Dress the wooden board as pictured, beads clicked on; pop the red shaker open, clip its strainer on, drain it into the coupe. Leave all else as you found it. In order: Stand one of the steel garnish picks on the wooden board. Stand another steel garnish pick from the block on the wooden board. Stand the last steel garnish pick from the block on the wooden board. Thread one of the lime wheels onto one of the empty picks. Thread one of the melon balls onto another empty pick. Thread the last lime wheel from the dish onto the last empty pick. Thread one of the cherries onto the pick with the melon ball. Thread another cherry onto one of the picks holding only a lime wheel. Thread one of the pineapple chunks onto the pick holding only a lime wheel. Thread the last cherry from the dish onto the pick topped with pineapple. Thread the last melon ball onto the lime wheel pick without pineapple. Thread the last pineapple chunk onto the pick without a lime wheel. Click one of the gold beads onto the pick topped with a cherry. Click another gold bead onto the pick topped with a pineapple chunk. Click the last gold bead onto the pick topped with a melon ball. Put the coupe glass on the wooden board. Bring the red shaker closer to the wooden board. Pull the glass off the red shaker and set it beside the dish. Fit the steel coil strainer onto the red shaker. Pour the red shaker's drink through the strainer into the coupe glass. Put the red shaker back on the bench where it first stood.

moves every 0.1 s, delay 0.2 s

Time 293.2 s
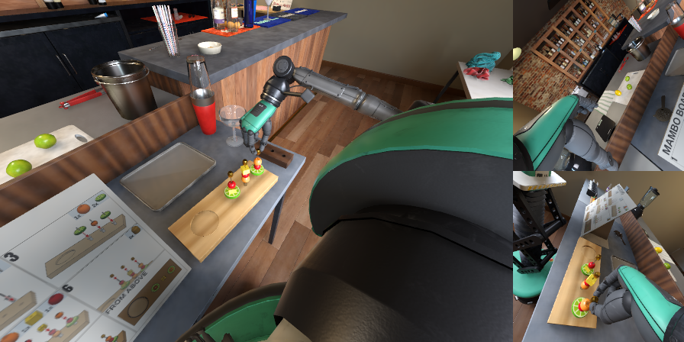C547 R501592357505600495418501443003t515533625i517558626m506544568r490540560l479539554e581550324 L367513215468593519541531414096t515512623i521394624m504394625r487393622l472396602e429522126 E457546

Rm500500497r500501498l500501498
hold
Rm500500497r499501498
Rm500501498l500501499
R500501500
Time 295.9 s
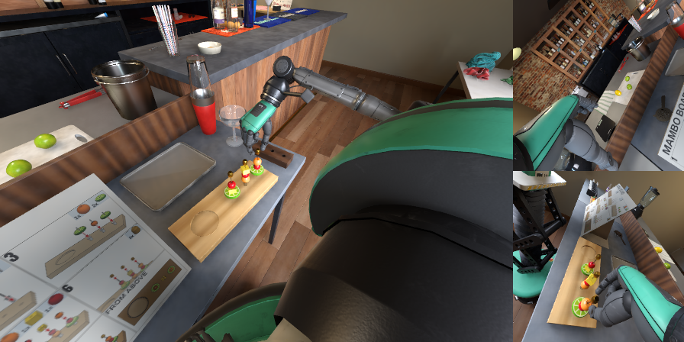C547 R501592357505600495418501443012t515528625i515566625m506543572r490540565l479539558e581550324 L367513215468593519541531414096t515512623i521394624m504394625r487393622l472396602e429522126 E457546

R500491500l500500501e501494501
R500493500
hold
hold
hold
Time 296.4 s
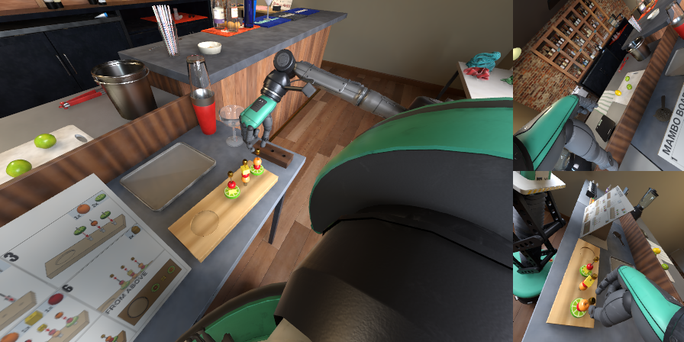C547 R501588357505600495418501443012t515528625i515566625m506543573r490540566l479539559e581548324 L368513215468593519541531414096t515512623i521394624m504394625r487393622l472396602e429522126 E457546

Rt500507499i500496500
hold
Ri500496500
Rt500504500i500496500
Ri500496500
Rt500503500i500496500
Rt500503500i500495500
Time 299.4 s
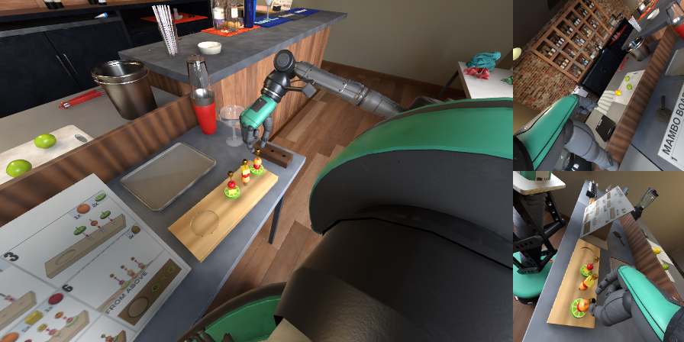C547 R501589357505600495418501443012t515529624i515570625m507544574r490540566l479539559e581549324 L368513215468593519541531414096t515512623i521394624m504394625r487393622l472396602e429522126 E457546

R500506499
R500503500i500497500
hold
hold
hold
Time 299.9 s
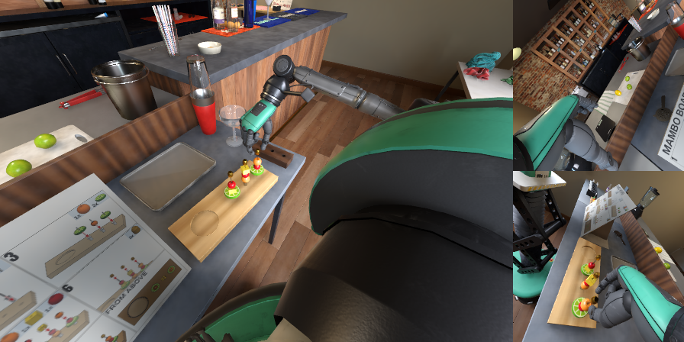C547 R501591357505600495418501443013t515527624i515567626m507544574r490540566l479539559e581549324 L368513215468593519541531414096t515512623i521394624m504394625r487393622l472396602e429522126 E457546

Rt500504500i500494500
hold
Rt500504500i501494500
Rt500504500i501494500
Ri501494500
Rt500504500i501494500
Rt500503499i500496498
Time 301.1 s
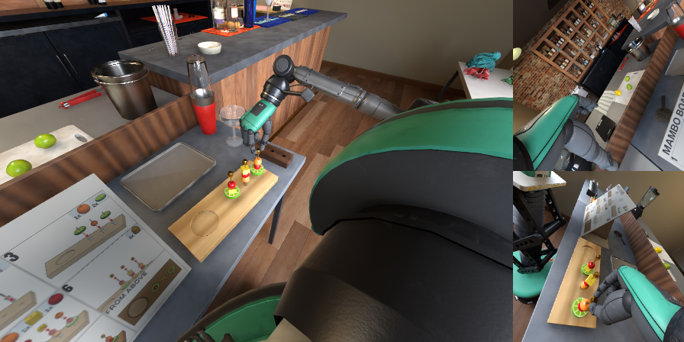C547 R501591357505600495418501443003t515532624i516557625m507544572r490540564l479539558e581549324 L368513215468593519541531414096t515512623i521394624m504394625r487393622l472396602e429522126 E457546

R500495500m500500497r500500497l500500498
R500495500
Rm500500497r500500497l500500498
R500499500
Rm500500497r499501498l500501498
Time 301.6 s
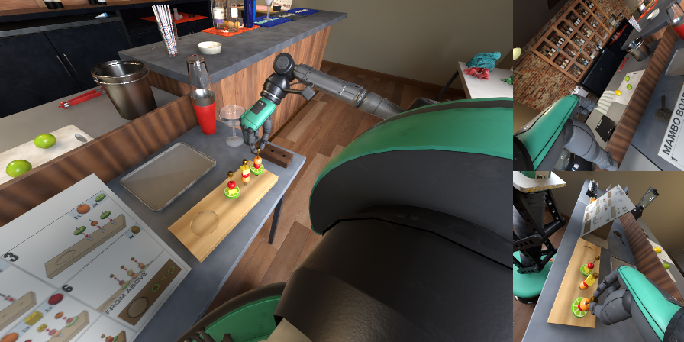C547 R501590357505600495418501443003t515533624i517558626m507544568r491540560l479540554e581549324 L368513215468593519541531414096t515512623i521394624m504394625r487393622l472396602e429522126 E457546

hold
Rm500501497l500501499
R500501500r500501499l500501499
R500503500
R500504500
Rr500502499
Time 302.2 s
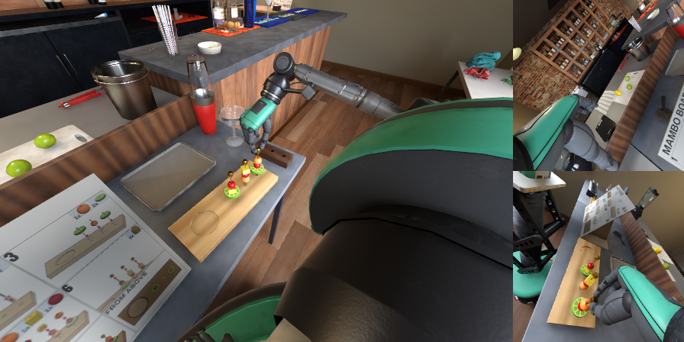C547 R501590357505600495418501443003t515533624i517558626m507545563r490541557l478541552e581549324 L368513215468593519541531414096t515512623i521394624m504394625r487393622l472396602e429522126 E457546

hold
hold
Rt500504499i500495499
Rt500499500i500499500r500499500
Ri500501500
Rt500499500i500502500
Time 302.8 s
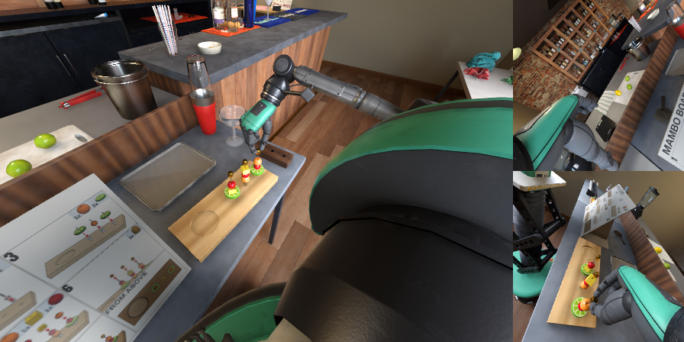C547 R501591357505600495418501443003t515533624i516558626m507545563r490543556l478542551e581549324 L368513215468593519541531414096t515512623i521394624m504394625r487393622l472396602e429522126 E457546

Rt500498500i500502500
Rt500497500i500503500
Rt500495500i499507499m500499504r500499502l500499503
Rt500497500r500498506
Rm500499508r500499505l501497504
Rl501499505
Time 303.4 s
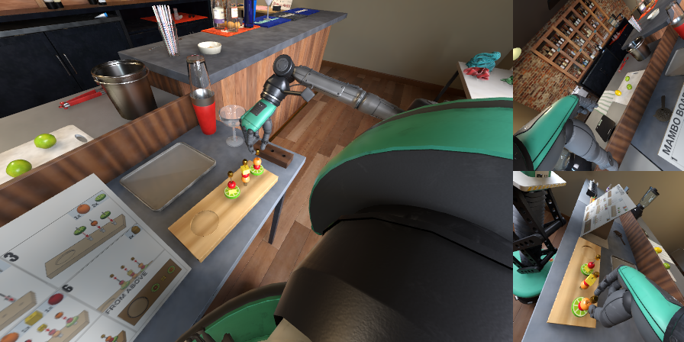C547 R501591357505600495418501443012t515528624i516564625m507544565r490541557l478541553e581549324 L368513215468593519541531414096t515512623i521394624m504394625r487393622l472396602e429522126 E457546

Rr500500502
Rm499500502r500500502
R500494500m499500502r500500502l500500502
R500484500m500500502r500500502
R500478500m500500502r500500502
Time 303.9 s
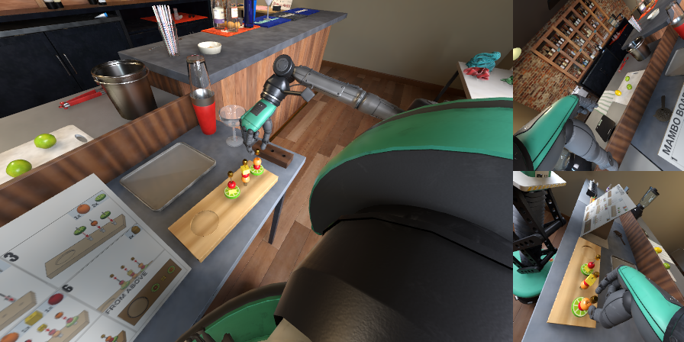C547 R501591357505600495418501443014t515527624i515567625m506543572r490541563l479540559e581549324 L368513215468593519541531414096t515512623i521394624m504394625r487393622l472396602e429522126 E457546

R500478499r500500502
R500483499
hold
hold
hold
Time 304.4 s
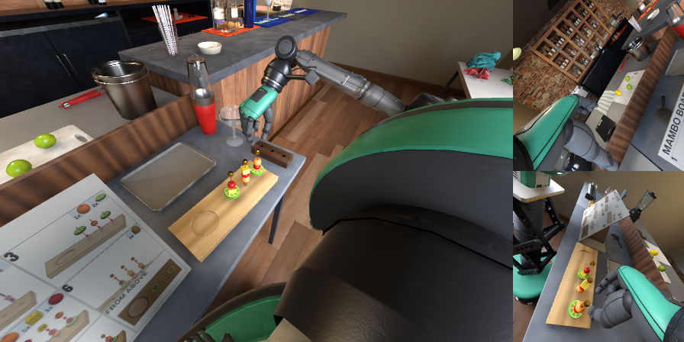C547 R501581357505600495418501443014t515527624i515567625m506543574r490540566l479539559e581548325 L368513215468593519541531414096t515512623i521394624m504394625r487393622l472396602e429522126 E457546

Rt500499500i500501501m500500501
Rt500491502i500510502m499501510
Rt500477502i501523502m498514535
Rt500469500i504531499m498544548
Rt500471497i507526497m499558538
Ri506515497m502542515
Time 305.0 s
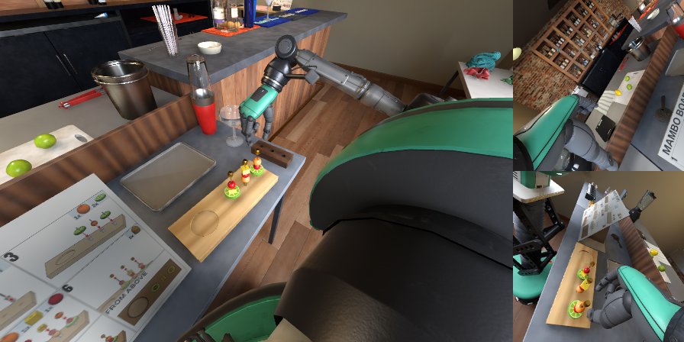C547 R501582357505600495418501443040t515512627i516585628m505548599r490540566l479539559e581548325 L368513215468593519541531414096t515512623i521394624m504394625r487393622l472396602e429522126 E457546

Ri504506498m502524501
Rt500497499m502510499
Ri501501500
B501497505
Rm500501500 B502488518
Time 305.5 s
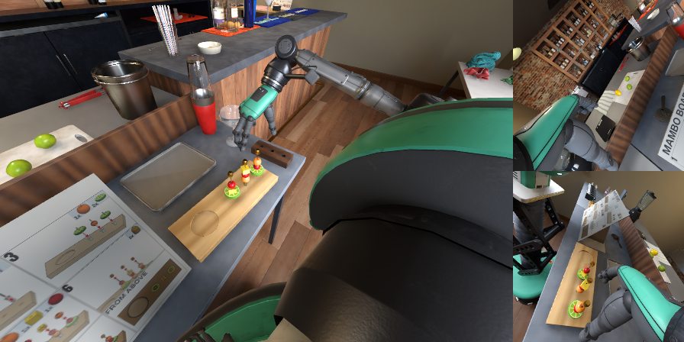C547 R501582357505600495418501443096t515488623i523605624m506604625r490540566l479539559e581548325 L368513215468593519541531414096t515512623i521394624m504394625r487393622l472396602e429522126 E457546

B504476536
B507466551
B509460559
B508459559
B507465552
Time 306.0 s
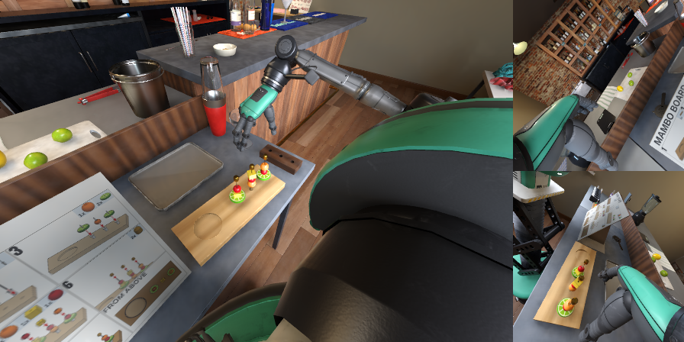C547 R502581357505600496418502443096t515488623i524606624m506606625r490540566l479539559e581548326 L368514215469593519541531414096t515512623i521394624m504394625r487393622l472396602e430522127 E457546

B505475538
B503488520
R496497496
hold
hold
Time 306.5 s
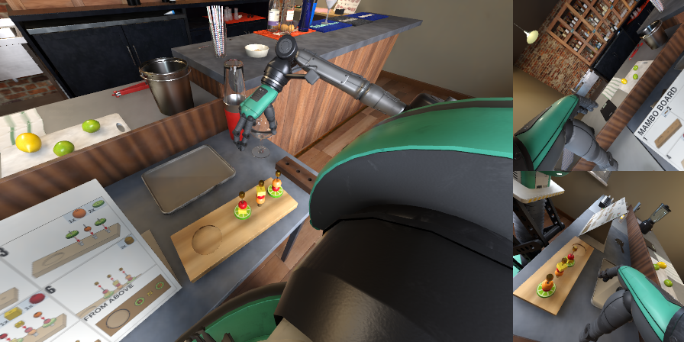C548 R501582356505600495418501443096t515488623i524606624m506606625r490540566l479539559e580548324 L367513215468593518541531414096t515512623i521394624m504394625r487393622l472396602e428522125 E457546

hold
hold
hold
hold
hold
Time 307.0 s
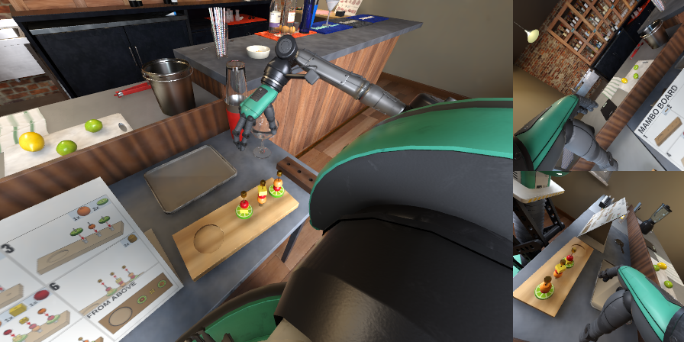C547 R501582357505600495418501443096t515488623i524606624m506606625r490540566l479539559e580548325 L367513215468593519541531414096t515512623i521394624m504394625r487393622l472396602e429522126 E457546

hold
hold
hold
hold
hold
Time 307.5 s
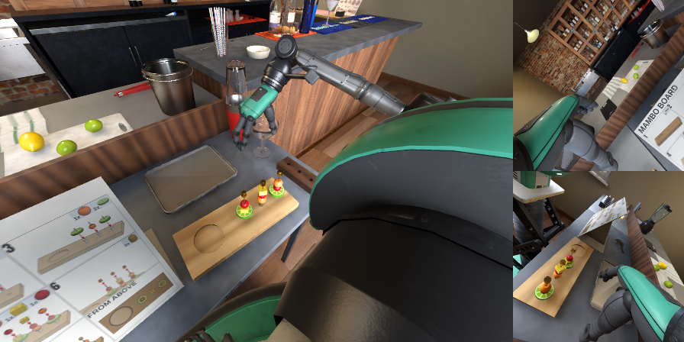C547 R501582357505600495418501443096t515488623i524606624m506606625r490540566l479539559e581548325 L367513215468593519541531414096t515512623i521394624m504394625r487393622l472396602e429522126 E457546

hold
hold
hold
hold
hold
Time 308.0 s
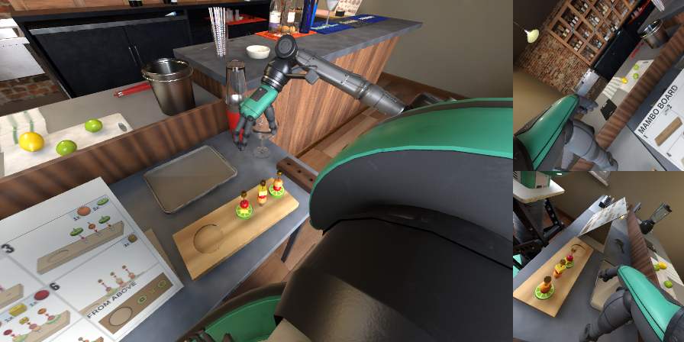C547 R501582357505600495418501443096t515488623i524606624m506606625r490540566l479539559e581548325 L368513215468593519541531414096t515512623i521394624m504394625r487393622l472396602e429522126 E457546

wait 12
Re497509500
Re493521499
Re489529498
Re486530497
Re483531497
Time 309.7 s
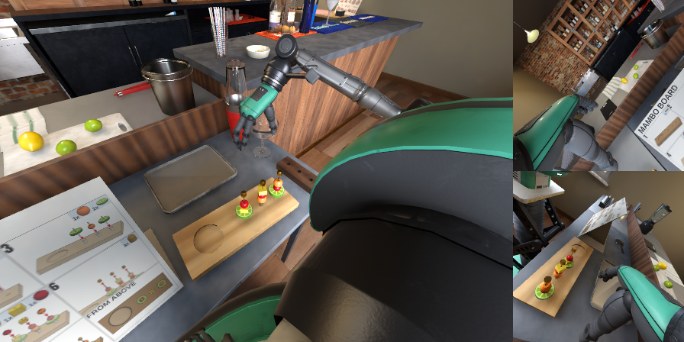C547 R501581357505600495418501443096t515488623i524606624m506606625r490540566l479539559e579552325 L368513215468593519541531414096t515512623i521394624m504394625r487393622l472396602e429522126 E457546

Re480530497
Re483524497
R500500500
hold
hold
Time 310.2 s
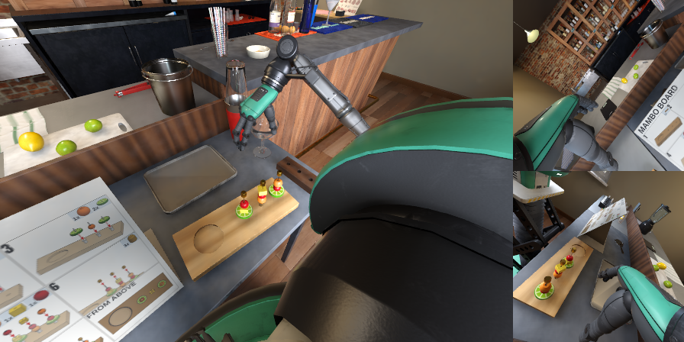C547 R501581357504600495418501443096t515488623i524606624m506606625r490540566l479539559e571567323 L368513215468593519541531414096t515512623i521394624m504394625r487393622l472396602e429522126 E457546

hold
hold
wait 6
R502496503498503501500t500507501i500495501m500497500
R504492506495506502500t500513501i500489501m500492500e505493501
R506491509494508503500t500515501i500486501m500488500e510488501
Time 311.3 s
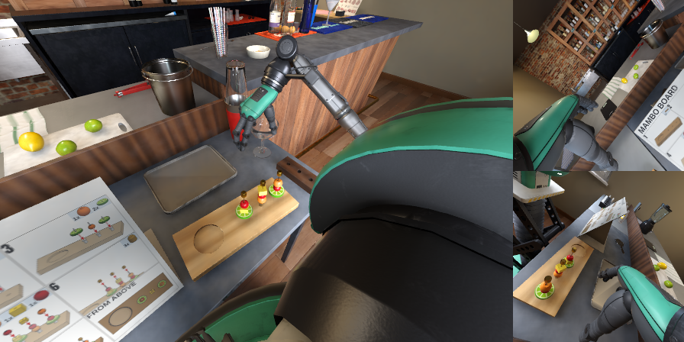C547 R501581357505600495418501443096t515488623i524606624m506606625r490540566l479539559e570568323 L368513215468593519541531414096t515512623i521394624m504394625r487393622l472396602e429522126 E457546

R509492513493510504500t500513500i500488500m500488500e513485501
R512492517491513505500t500513500i500489500m500488500e513486500
R514491520490515505500t500514500i500489500m500488500e509492498
R514491522490515506500t500508500i500489500m500488500e504497498
R515493522490515506500t500505500i500496500m500488500
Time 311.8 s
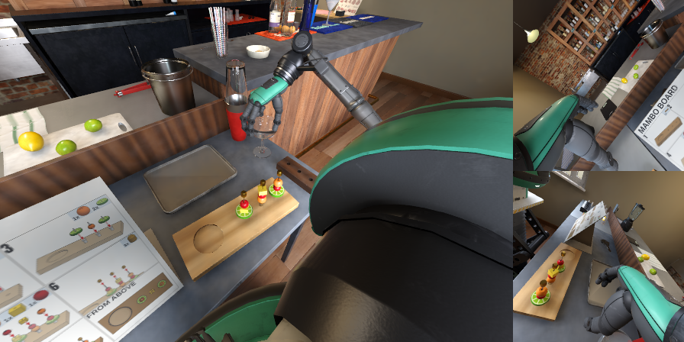C547 R506577363495598481409488461063t515510624i523586626m506589625r490540566l479539559e575562323 L368513215468593519541531414096t515512623i521394624m504394625r487393622l472396602e429522126 E457546

R516495522490515506500t500503500i500495500m500495500
R516496522490515506500m500496500
R517497521489515505500
R518498521489515505500t500506499i500496499m500495499r500500498l500500498
R518500521489515505500t500501500i500498500m500499500r499500500l500499500
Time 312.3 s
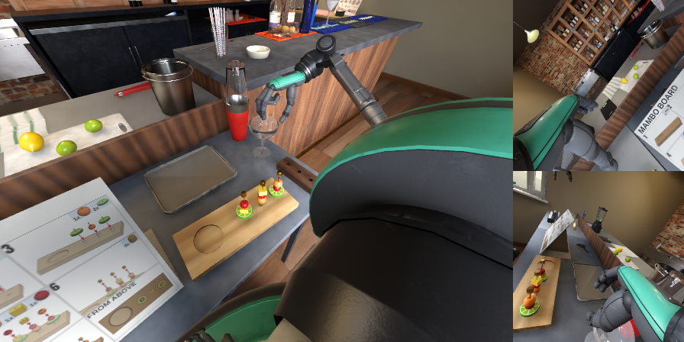C547 R514574374477591466404472491043t515518624i523576626m506576625r490540566l479539559e576562323 L367513215468593519541531414096t515512623i521394624m504394625r487393622l472396602e429522126 E457546

R519501521489515505500i501500500r500500501
R520503521489515505500i500502500
R521504520489515505500i500501500
R521506520489515504500t500499500
R522507520489515504500
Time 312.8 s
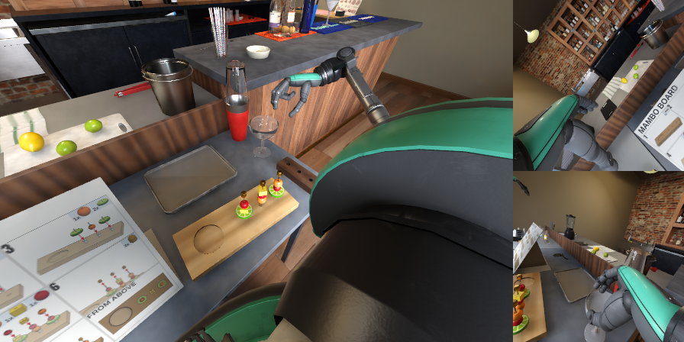C547 R523574385457579457410464525041t515519624i524575625m506575625r490540566l478539559e576562322 L367513215468593519541531414096t515512623i521394624m504394625r487393622l472396602e429522126 E457546

R522509519489514504500
R521511518489514504500
R518512516489514503500
R516513514489514504500
R513513512490512504500
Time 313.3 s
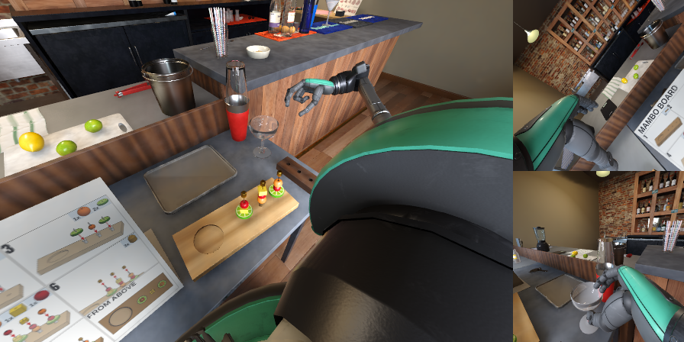C547 R534578395439566456424466555041t515519624i524575625m506575625r490540566l478539559e575561323 L367513215468593519541531414096t515512623i521394624m504394625r487393622l472396602e429522126 E457546

R509512510491510504500
R505512507492508504500
R503513505492507504500
R500513504492507504500
R498514503491507504500
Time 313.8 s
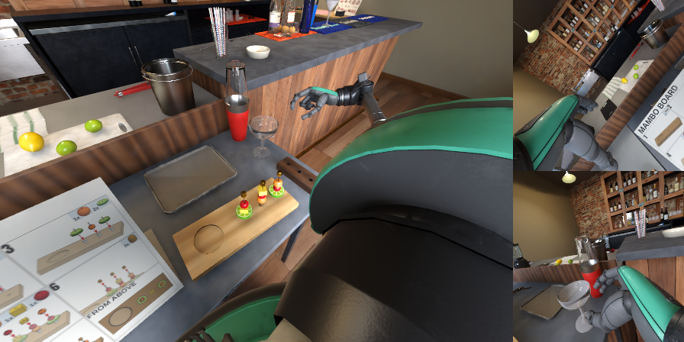C547 R539585401425551458440473575041t515519624i524575625m506575625r490540566l478539559e574563323 L367513215468593519541531414096t515512623i521394624m504394625r487393622l472396602e429522126 E457546

R493520500489507505500
R488524498488506506500
R482528496486506508500
R478531494485506508500
R478532493485506508500
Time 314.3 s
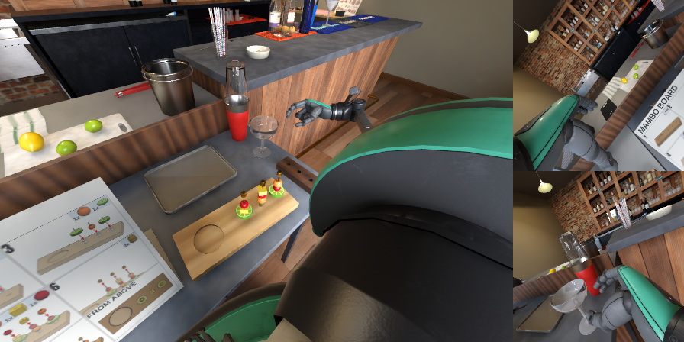C547 R535594401416536459451482585041t515519624i524575625m506575625r490540566l478539559e572569321 L367513215468593519541531414096t515512623i521394624m504394625r487393622l472396602e429522126 E457546

R481530493486506507500
R487523495489505505500
R493516497493504503500
R497508499496502501500
hold
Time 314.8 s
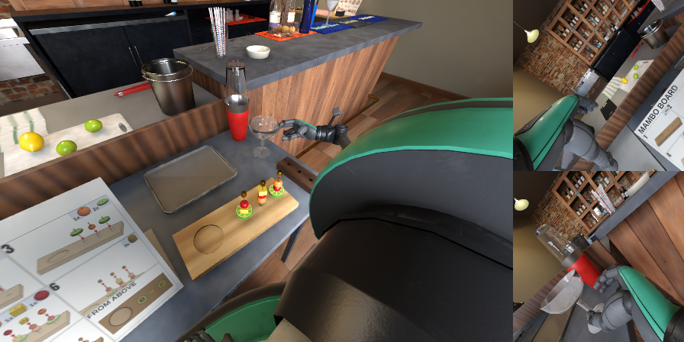C547 R525608398409515462461498592041t515519624i524575625m506575625r490540566l478539559e567579316 L367513215468593519541531414096t515512623i521394624m504394625r487393622l472396602e429522126 E457546

hold
hold
R493501497
R485503493
R481504491
R480502491
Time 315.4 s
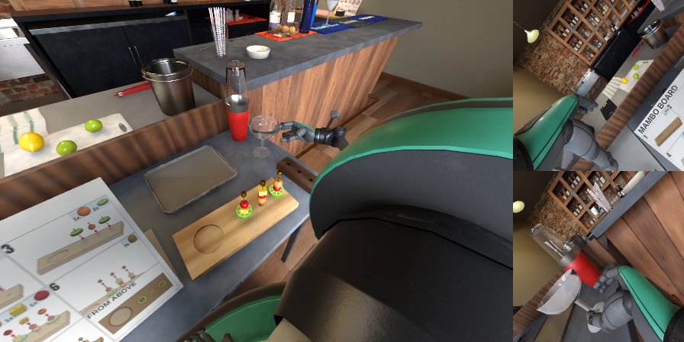C547 R524609398408514462462500593041t515519624i524575625m506575625r490540566l478539559e567581314 L367513215468593519541531414096t515512623i521394624m504394625r487393622l472396602e429522126 E457546

R480501492e503509487
R482501492
R484501493
R486500494
R492500496
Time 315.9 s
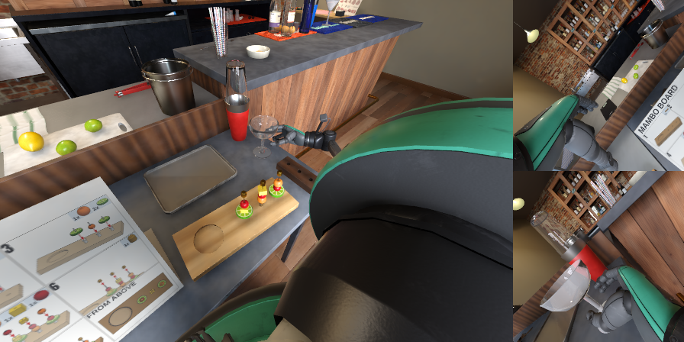C547 R513611393408514462462500592041t515519624i524575625m506575625r490540566l478539559e568586308 L368513215468593519541531414096t515512623i521394624m504394625r487393622l472396602e429522126 E457546

hold
hold
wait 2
Rt500503500i500497500m500497500
Rt500505500i500495500m500495500
Ri500495500m500495500
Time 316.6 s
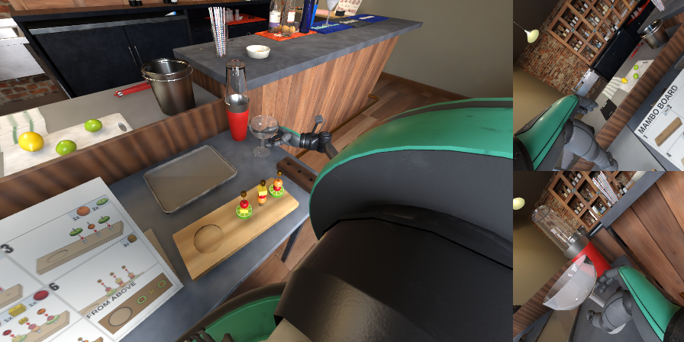C547 R510611391408514462462500593041t515519624i524575625m506575625r490540566l478539559e567588306 L368513215468593519541531414096t515512623i521394624m504394625r487393622l472396602e429522126 E457546

Rt500504500i500495500m500495500
Rt500504500i500495500m500495500
Rt500504500i500495500m500495500
Rt500504500i500495500m500495500
Rt500504500i500495500m500495500
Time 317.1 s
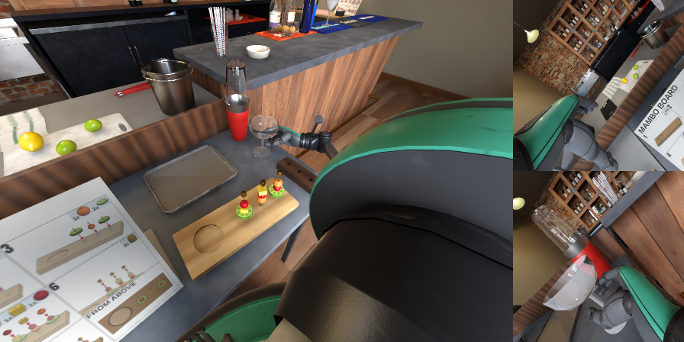C547 R510611391408514462462500593027t515525624i524567625m506567625r490540566l478539559e567588306 L368513215468593519541531414096t515512623i521394624m504394625r487393622l472396602e429522126 E457546

Rt500504500i500495500m500495500
Rt500504500i500495500m500495500
Rt500504500i500494500m500500499
Rt500505500i500494500m500502500
Rt500505500i500499500
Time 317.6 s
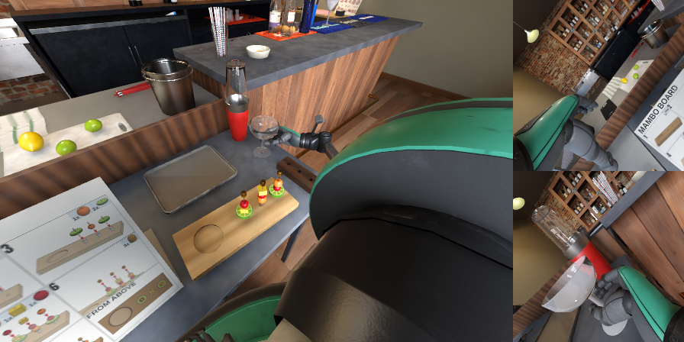C547 R510611392408514462462500593014t515531624i524560626m506560626r490540566l478539559e567588306 L368513215468593519541531414096t515512623i521394624m504394625r487393622l472396602e429522126 E457546

Rt500505500
Rt500506498i499494498m500496499r500500499
Rt501513495i498489496m500493497r500500497l501501498
Rt502518493i497486495m499491496
Rr500500497l501501497
Rt502518493i497487495r500500497
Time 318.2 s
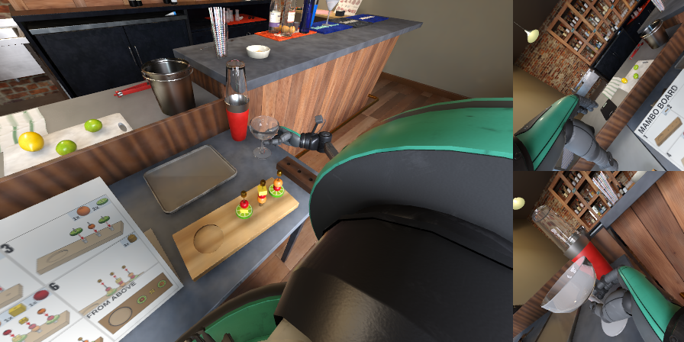C547 R510611391408514462462500593007t515536624i524557626m506558624r490540564l479539558e567588306 L368513215468593519541531414096t515512623i521394624m504394625r487393622l472396602e429522126 E457546

R500500500m500495498l500500498
Rr500500497l500500498
Rt502514496i498490497m500496499
Rt500505499i500497499m500499500r500500501l501500500
Rt500499500i500501500m500501500l500500502
Rt500499500i500501500m500502500
Rt500498500i499502500m500502500l500500501
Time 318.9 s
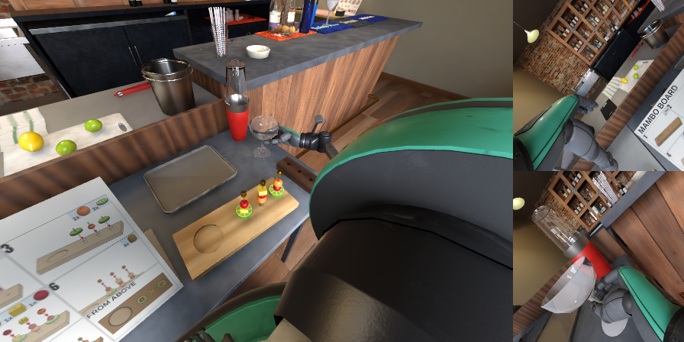C547 R510611392408514462462500593006t515536624i523557626m506557624r491540560l479540555e567588306 L368513215468593519541531414096t515512623i521394624m504394625r487393622l472396602e429522126 E457546

Rt500498500i500502500m500503500
Rt500494499i500507499m500506500r500500501
Rt500495500m500505501r500500502l500500502
Rm500504501
Rr500500502
Rr499500502l500500501
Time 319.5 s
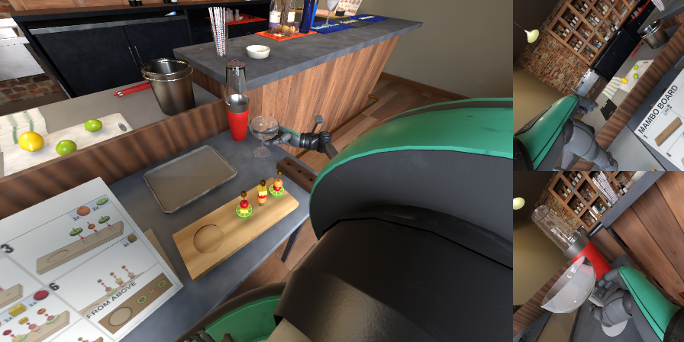C547 R510611391408514462462500593019t515529624i523564625m506563624r491540563l479540557e567588306 L368513215468593519541531414096t515512623i521394624m504394625r487393622l472396602e429522126 E457546

Rl500500501
Rm500501500
R498500499r500500501
R496500499
R497500499
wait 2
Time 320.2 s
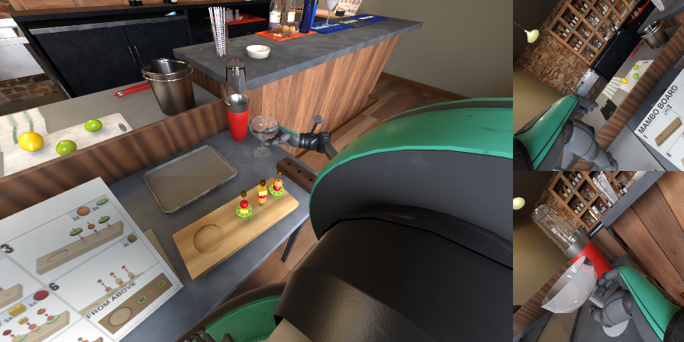C547 R509611391408514462462500593023t515528624i523566625m506566625r490540566l478540559e567588306 L368513215468593519541531414096t515512623i521394624m504394625r487393622l472396602e429522126 E457546

Rt500503500i500498500m500498500
Rt500505500i500495500m500496500
Rt500505500
Rt500505500i500495500m500496500
Rt500504500i500495500m500496500
Rt500499500i500495500m500496500
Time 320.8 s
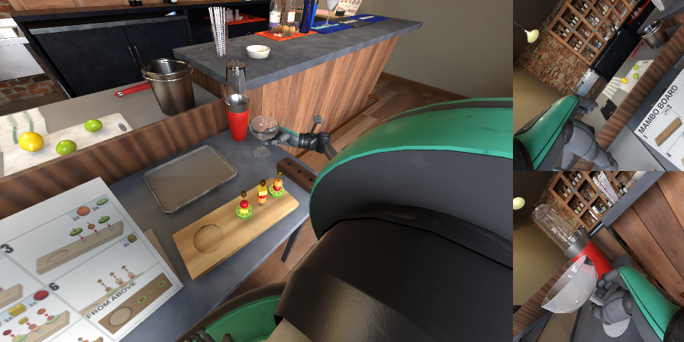C547 R508611391408514462462500593013t515533625i524561625m506562625r490540566l478540559e567588305 L368513215468593519541531414096t515512623i521394624m504394625r487393622l472396602e429522126 E457546

Rt500499500i500495500m500496500
Ri500499500m500496500
Rm500495500
Rt501505499i500497499m500499499
Rt501513497i499493498m500496498r500500498l501500499
Rt502520494i498490497m500493496r500500497l501500497
Rt502521492i498490496m500491495
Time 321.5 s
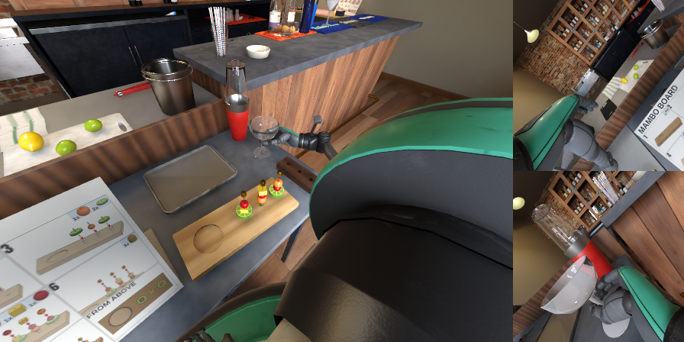C547 R508611391408514462462500593009t515532625i524556626m506556626r490540566l478540559e567588305 L368513215468593519541531414096t515512623i521394624m504394625r487393622l472396602e429522126 E457546

R500498500t502521492i497488496m499490495r500500497
R500491500r500500497l500500498
R500482500l500500498
R500473500r500500497l500501498
R500467500
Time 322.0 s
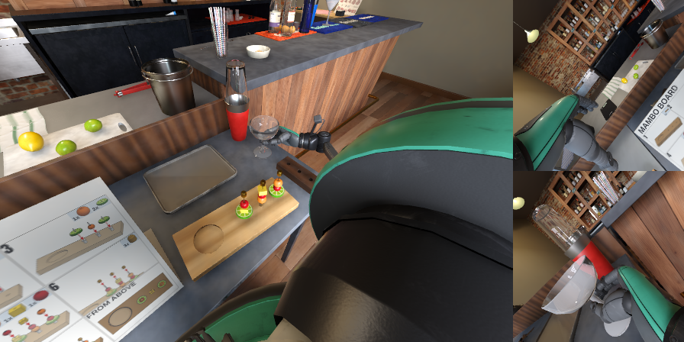C547 R508610391408514462462500593005t514536624i523555626m506556625r490540562l479540556e568588305 L368513215468593519541531414096t515512623i521394624m504394625r487393622l472396602e429522126 E457546

R500465499r500501497l500501498
R499467499
R500476500
R500487500r500501498l500501498e506495501
R500501500
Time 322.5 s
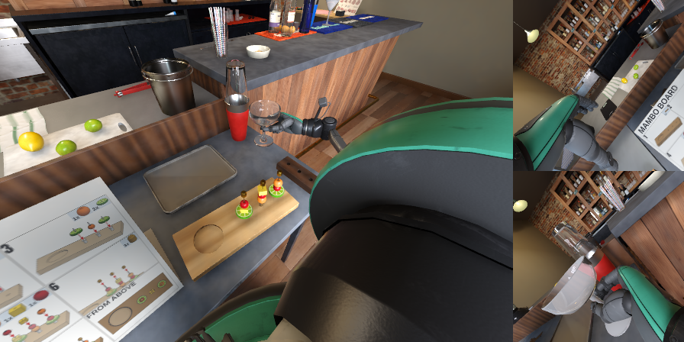C547 R508594391408514463462500593005t514536624i523555626m506556625r490541558l478541553e573586303 L368513215468593519541531414096t515512623i521394624m504394625r487393622l472396602e429522126 E457546

R500509500
R500508500r499502499
hold
hold
hold
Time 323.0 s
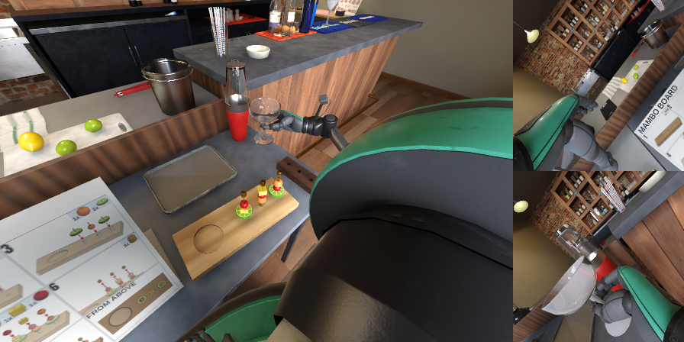C547 R508593391408514463462500593005t514536624i523555626m506556625r490543556l478542551e574585304 L368513215468593519541531414096t515512623i521394624m504394625r487393622l472396602e429522126 E457546

B499501497
B496503490
B493507479
B489511467
B485515456
B482519447
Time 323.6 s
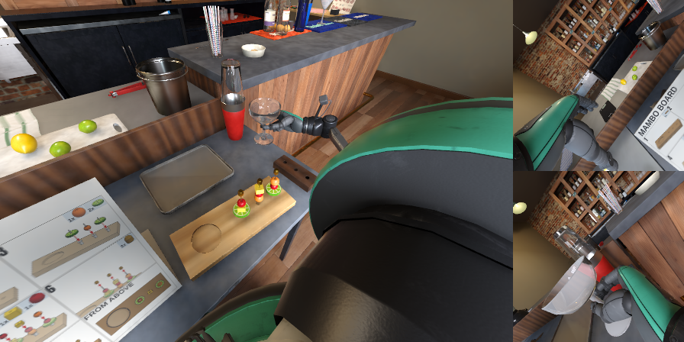C548 R508594391408514462462500593005t514536624i523555626m506556625r489543556l478542551e573585303 L368513215468593519541531414096t515512623i521394624m504394625r487393622l472396602e429522125 E457546

Rt504519493i498488495 B480522439
B478525432
B476527426
B475528422
B475528420
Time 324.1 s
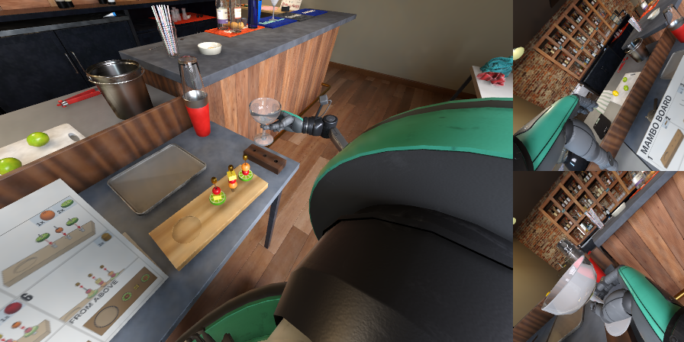C548 R508593391408514462462500593005t514536624i524554626m506556625r489543556l478542551e575585299 L367513215468593519541531414096t515512623i521394624m504394625r487393622l472396602e426522125 E457546

B474529420
B474528422
B476527426
B478525431
B480522437
